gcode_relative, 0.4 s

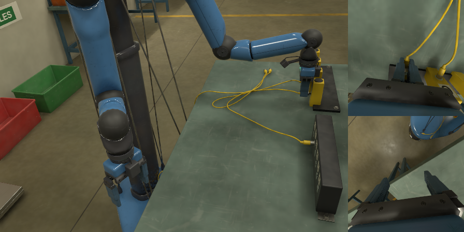R 337 -384 890, 0 0 -100, 0 100 0, 94. L 494 415 854, 1 0 -100, -41 91 0, 13. Base. Camera 885 -717 1530, -59 58 -55, 74 66 -10

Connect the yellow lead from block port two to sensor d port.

T2 G91 G1 X0.6 Y2.6 Z4.2 A0.0 B0.0 C0.0 S0.3
